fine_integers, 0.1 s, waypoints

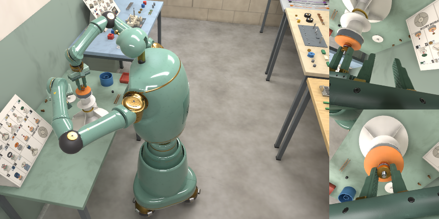R 462 2 1017, 0 0 -100, 57 82 0, 25. L 493 162 1073, 37 -52 -77, 81 58 0, 36. Base. Camera -220 1119 1992, 13 -72 -69, -98 -19 0
46193,173,101711,9432,29956,64,2455,49330,16247,107276,11408,22207,-4125,3609,0,0,0

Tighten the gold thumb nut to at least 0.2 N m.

46053,-13,101725,9157,30041,42,27,49250,16131,107303,11412,22203,-4114,3709,81,-2,-2
